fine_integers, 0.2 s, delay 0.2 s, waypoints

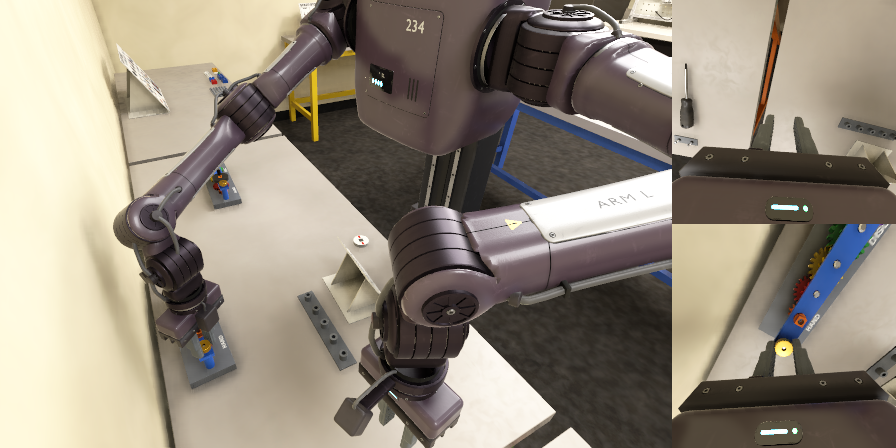R 565 -20 88, 0 0 -100, -88 -48 0, 24. L 430 344 211, 0 0 -100, 0 -100 0, 28. Base. Camera 630 475 699, -49 -63 -60, -79 61 0
56491,-1951,8842,-26993,16041,50,2360,42971,34409,21071,31394,-47,48,2785,0,0,0

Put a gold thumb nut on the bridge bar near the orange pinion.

56370,-2109,8842,-22760,21703,32,1830,42971,34409,21071,31370,-38,101,2785,37,-10,-9
